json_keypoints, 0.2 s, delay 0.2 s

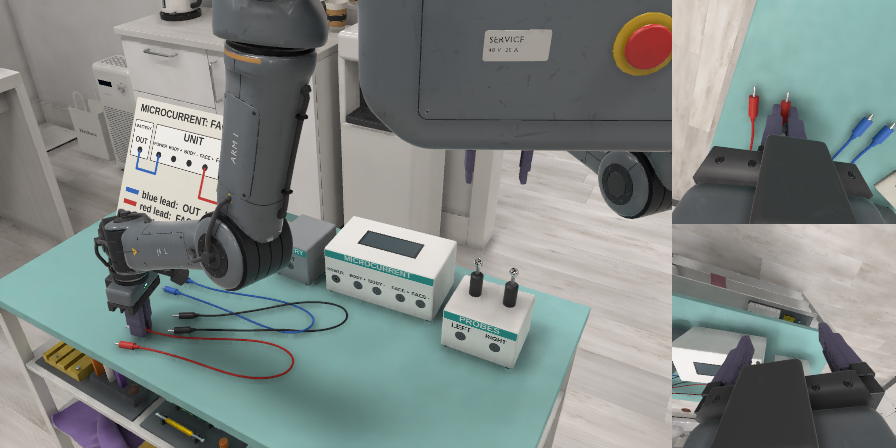R 500 -64 974, 0 0 -100, 0 -100 0, 94. L 223 598 796, 1 9 -100, 99 -15 0, 11. Base. Camera -560 128 1549, 83 10 -55, 10 -99 -4
{"right": {"points": [500.5, -64.3, 1093.9, 500.4, -7.3, 973.9, 500.4, -121.3, 973.9]}, "left": {"points": [221.4, 587.6, 915.3, 237.8, 596.0, 795.8, 207.3, 600.7, 795.9]}, "base": [0.0, 0.0, 0.000]}

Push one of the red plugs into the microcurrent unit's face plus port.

{"right": {"points": [500.7, -64.3, 1093.8, 500.6, -7.3, 973.8, 500.7, -121.3, 973.8]}, "left": {"points": [219.3, 561.5, 955.4, 231.8, 569.1, 835.9, 212.6, 575.0, 835.9]}, "base": [0.0, -0.1, 0.000]}
